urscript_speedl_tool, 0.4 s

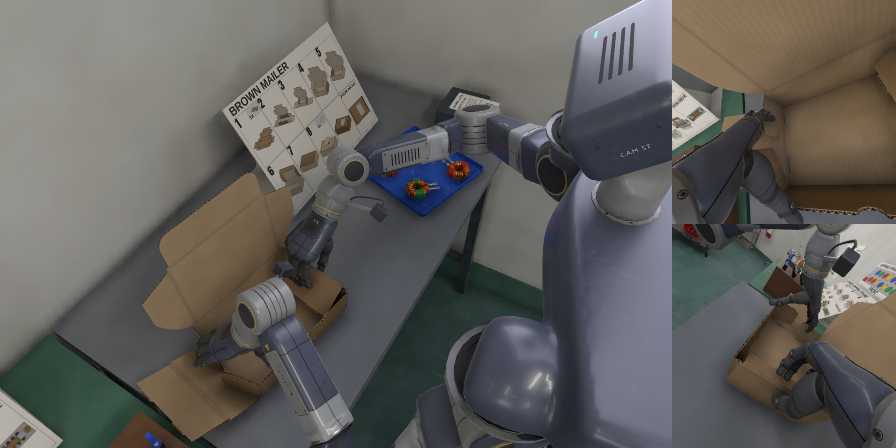R -96 855 608, -8 99 -9, -65 -12 -75, 25, tips 14 27 124, 24 67 125, 7 67 125, -10 40 66, -21 39 60. L -207 867 433, 17 98 -11, 93 -19 -31, 96, tips 5 22 117, 22 -130 106, 4 -130 109, -12 -131 104, -31 -125 84. Base. Camera 922, -4 75 66, 100 6 0

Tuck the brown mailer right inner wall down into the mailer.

speedl(in_tool([0.001, -0.001, -0.001, 0.00, 0.00, 0.00]), a=5) # right
rq_move(228) # right
set_thumb([0.002, -0.001, -0.001]) # right
set_index([0.000, 0.000, 0.000]) # right
set_middle([0.000, 0.003, 0.001]) # right
set_ring([0.000, 0.000, 0.000]) # right
set_little([0.000, 0.000, 0.000]) # right
speedl(in_tool([-0.001, 0.002, 0.000, 0.00, 0.00, 0.00]), a=5) # left
rq_move(0) # left
set_thumb([-0.010, -0.029, 0.005]) # left
set_index([0.000, 0.000, 0.000]) # left
set_middle([0.000, 0.000, 0.000]) # left
set_ring([0.000, 0.000, 0.000]) # left
set_little([0.000, 0.000, 0.000]) # left
set_base([0.000, 0.000, 0.000])
